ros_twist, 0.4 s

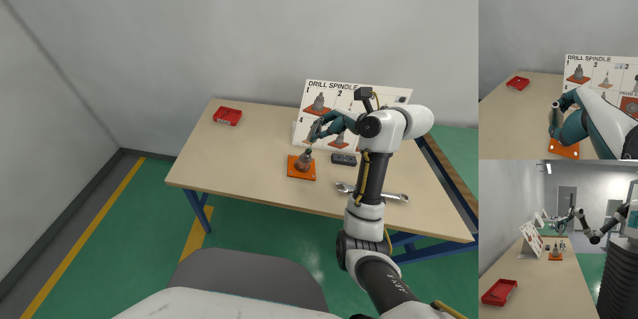R 532 -183 247, 9 60 -79, 99 -16 -1, 26, tips 15 26 124, 24 67 125, 6 68 125, -10 43 56, -22 42 51. Base. Camera 75 7 628, 62 9 -78, 14 -99 0

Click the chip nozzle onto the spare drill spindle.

twist: {linear: {x: 0.058, y: -0.038, z: -0.124}, angular: {x: 0.00, y: 0.00, z: 0.00}}
gripper: {position: 0.012}
thumb: {thumb_x: 0.000, thumb_y: 0.000, thumb_z: 0.000}
index: {index_x: 0.000, index_y: 0.000, index_z: 0.000}
middle: {middle_x: 0.000, middle_y: 0.000, middle_z: 0.000}
ring: {ring_x: 0.000, ring_y: 0.000, ring_z: 0.000}
little: {little_x: 0.000, little_y: 0.000, little_z: 0.000}
cmd_vel: {linear: {x: 0.000, y: 0.000}, angular: {z: 0.000}}
